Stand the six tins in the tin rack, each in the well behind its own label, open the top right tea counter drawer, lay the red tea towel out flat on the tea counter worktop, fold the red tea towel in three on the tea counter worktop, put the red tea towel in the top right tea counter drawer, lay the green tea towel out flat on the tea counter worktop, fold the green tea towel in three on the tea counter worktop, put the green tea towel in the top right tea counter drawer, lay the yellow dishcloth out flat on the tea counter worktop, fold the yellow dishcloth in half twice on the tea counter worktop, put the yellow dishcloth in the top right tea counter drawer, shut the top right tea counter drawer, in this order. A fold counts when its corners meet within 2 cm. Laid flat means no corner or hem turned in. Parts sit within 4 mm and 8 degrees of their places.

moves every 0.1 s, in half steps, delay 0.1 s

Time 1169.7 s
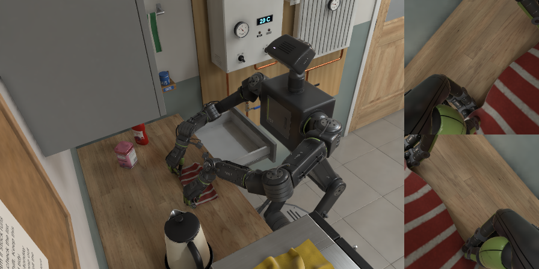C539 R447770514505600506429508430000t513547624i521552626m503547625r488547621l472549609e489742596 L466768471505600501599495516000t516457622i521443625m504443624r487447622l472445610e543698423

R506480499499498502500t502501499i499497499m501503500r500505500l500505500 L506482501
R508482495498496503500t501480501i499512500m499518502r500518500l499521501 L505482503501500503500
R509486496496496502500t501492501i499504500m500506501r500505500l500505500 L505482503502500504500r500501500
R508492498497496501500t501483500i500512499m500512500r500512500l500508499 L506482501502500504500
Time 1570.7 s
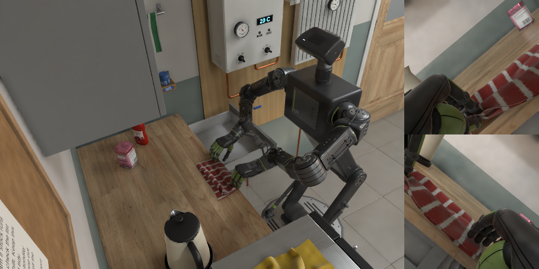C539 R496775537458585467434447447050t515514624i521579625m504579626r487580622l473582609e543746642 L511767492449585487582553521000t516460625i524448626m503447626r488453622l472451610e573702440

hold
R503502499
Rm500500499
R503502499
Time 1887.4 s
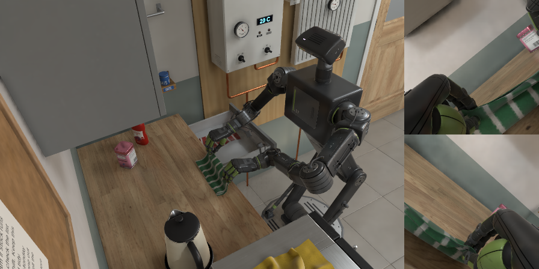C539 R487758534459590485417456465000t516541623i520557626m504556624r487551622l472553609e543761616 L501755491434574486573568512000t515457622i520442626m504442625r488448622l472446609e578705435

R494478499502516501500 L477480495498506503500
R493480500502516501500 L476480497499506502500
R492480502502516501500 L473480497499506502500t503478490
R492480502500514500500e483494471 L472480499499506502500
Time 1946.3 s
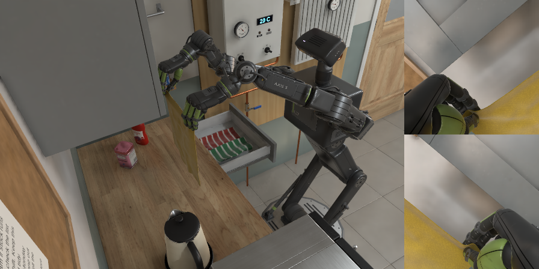C539 R451648497464590476425456450000t517547621i523556625m504554624r487551622l473553610e510666573 L476647446459590484584544533000t515454622i522445625m504447624r488451622l472449609e587644450

R485550521500502500500 L483550520500502500500
R485548521 L480546521
R485546521500502500500 L484546518
R486544519 L484546518
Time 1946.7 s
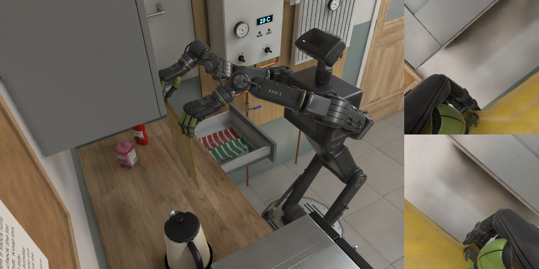C539 R447660501463590476424456451000t517547621i523556625m504554624r487551622l473553610e506675580 L472658450459590485584543532000t515454622i522445625m504447624r488451622l472449609e585647449

R485544517500502500500 L485544517499502502500e483512504
R483544515 L482544517e482512506
R481544516 L481544516e479514508
R479544515 L479546515
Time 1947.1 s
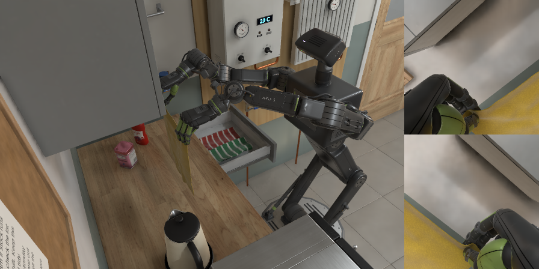C539 R443669505463590477424456452000t517547621i523556625m504554624r487551622l473553610e503682584 L467668453459590485584544531000t515454622i522445625m504447624r488451622l472449609e582649449

R476546516 L477544514
R474542515 L475544513
R474542515 L475542513
R475542513 L475544513
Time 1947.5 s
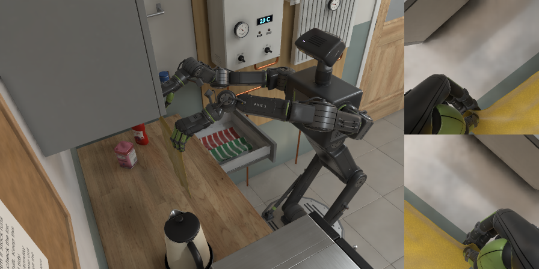C539 R437680508463590477424456452000t517547621i523556625m504554624r487551622l473553610e502689588 L461678456459590485584544531000t515454622i522445625m504447624r488451622l472449609e577654451

R476542511e498522511 L475542513
R475542510e500522512 L476542511
R475544510e499520509 L479544511
R478544510e500526507 L479544508
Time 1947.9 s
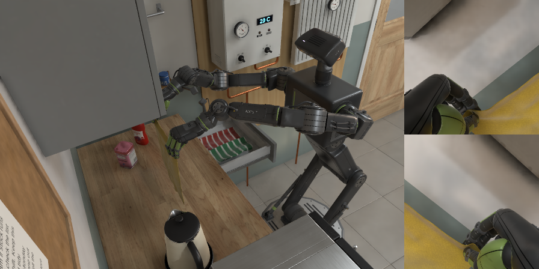C539 R431689510463590477424456452000t517547621i523556625m504554624r487551622l473553610e502693591 L455687459459590485584544531000t515454622i522445625m504447624r488451622l472449609e571658454

R481546507e499526506 L481548507
R484546507 L484548507
R485546505 L487546506
R488548504 L489550507
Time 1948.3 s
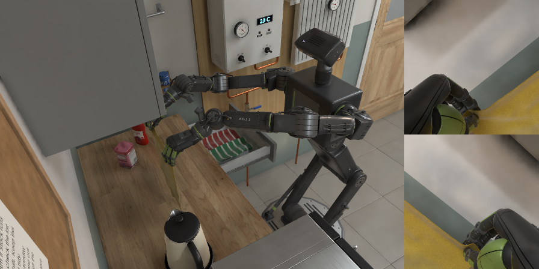C539 R426700512463590477424456452000t517547621i523556625m504554624r487551622l473553610e502699593 L451698460459590485584544531000t515454622i522445625m504447624r488451622l472449609e567664456

R494548506 L495550504500500500500
R501548506 L502548504
R516544508500500500500 L516546508501500498500
R529544511501500498500 L529544511
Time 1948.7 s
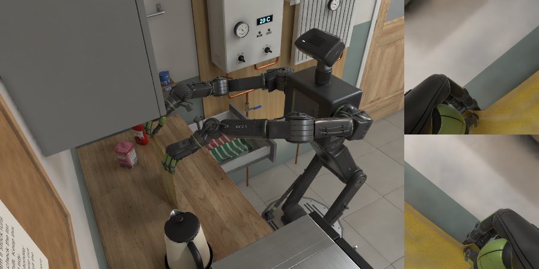C539 R426711513463590477424457452000t517547621i523556625m504554624r487551622l473553610e503705596 L450709462459590485585543531000t515454622i522445625m504447624r488451622l472449609e565669455

R534542514502500497500 L535542512502500497500
R534540514503500495500 L535542515500500496500
R532538513 L535542515501500494500e504522479
R534538514502500497500 L535540515e504528474
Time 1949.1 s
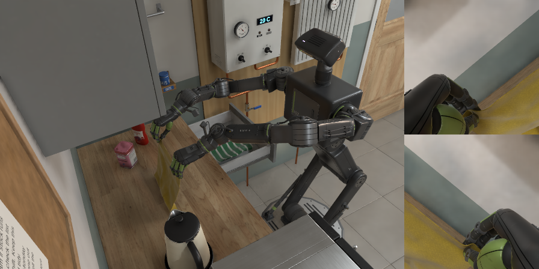C539 R433720517465591478423459451000t517547621i523556625m504554624r487551622l473553610e504711602 L457719465462591486586541531000t515454622i522445625m504447624r488451622l472449609e567670450

R537536516503500495500 L536536513503500495500e507520478
R537532516503500495500 L537532516
R524518510 L527518510
R510504504 L511504505499500497500
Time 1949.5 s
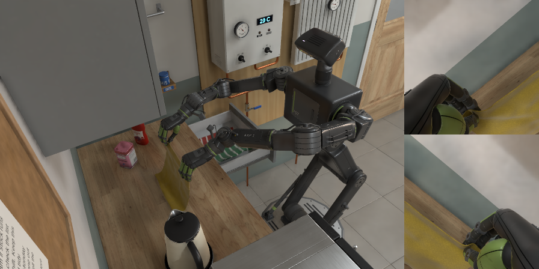C539 R439727520468592480422462451000t517547621i523557625m504554624r487551622l473553610e506714608 L464726468464592487587538532000t515454622i522445625m504447624r488451622l472449609e569673446

hold
L501498498
hold
hold
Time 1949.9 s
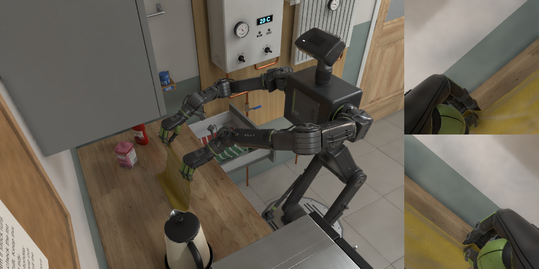C539 R439728520468593480422462451000t517547621i523557625m504554624r487551622l473553610e506714608 L463726468465593487587537532000t515453622i522445625m504447624r488451622l472449609e569673447

R506494499 L506496499
R505494496 L507496497
hold
hold
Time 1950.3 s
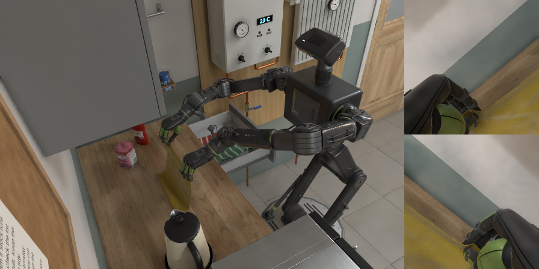C539 R439727519468593479422462450000t517547621i523556625m504554624r487551622l473553610e506714607 L464726468465593487587537532000t515453622i522445625m504447624r488451622l472449609e569673446

hold
L503498499
hold
Re502524485
Re505542473
Re507546469
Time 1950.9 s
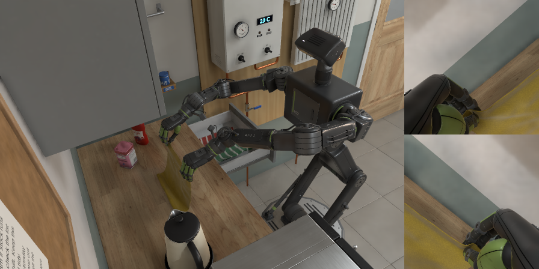C539 R439727519468593479422462450000t517547621i523556625m504554624r487551622l473553610e507719605 L464726468465593487587537532000t515453622i522445625m504447624r488451622l472449609e569673446

Re508542468
Re511542464
Re513542461
R504498500e510532469
